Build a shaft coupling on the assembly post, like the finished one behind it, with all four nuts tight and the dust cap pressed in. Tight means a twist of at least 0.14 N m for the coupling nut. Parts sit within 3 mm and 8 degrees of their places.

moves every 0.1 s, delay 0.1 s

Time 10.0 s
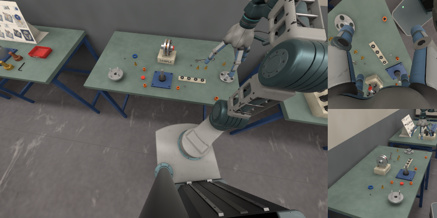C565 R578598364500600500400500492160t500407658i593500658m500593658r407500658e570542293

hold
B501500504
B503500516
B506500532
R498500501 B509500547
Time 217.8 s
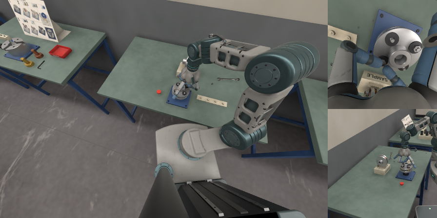C565 R536644356500600500416500554007t500487628i624500638m500513628r377500639e566548298

R500506499500534499500
R500505500500556500500
R500503500500561500500t500499500
R500501499500561500500
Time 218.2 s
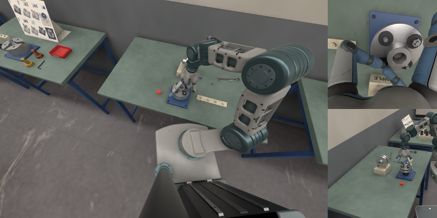C565 R536645356500600501454500589007t500487627i624500638m500513626r376500639e566549298

R500500500499553500500m500500502e499504497
R501495499500513500500
R500491499500468500500
R500493500500445501500m500499501
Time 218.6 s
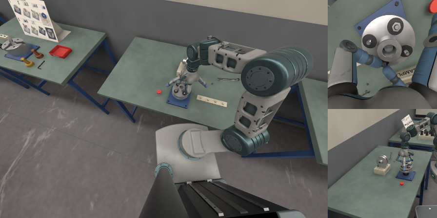C565 R537644356501600500495500600008t500486627i624500638m500514628r376500639e566549297

R500498501499440500500t500501500m500499500
R500504500500440500500m500500499
R499510500500448500500
R500509500500489500500e497505502
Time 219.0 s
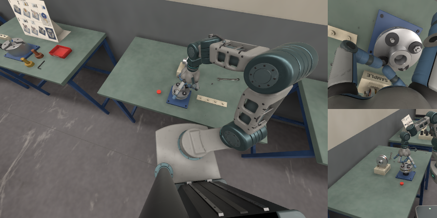C565 R536644356500600500421500561006t500487627i624500638m500512627r376500639e567548298

R500507499500534499500
R500506499500557499500m500502504
R500505500500561500500m500503506
R500503500500561500500t500499501m500504507
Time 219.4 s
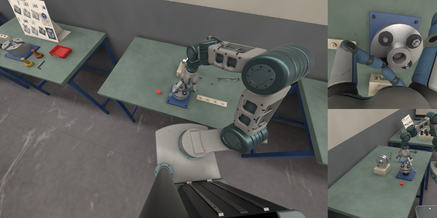C565 R536645356500600501465499594004t500487626i624500638m500511623r376500639e566549298

R501501500499553500500t500499502m500504508
R501497500499512500500m500505508
R501493500500468500500t500500501m500505508e501500497
R500494500500446500500m500506507e501499497
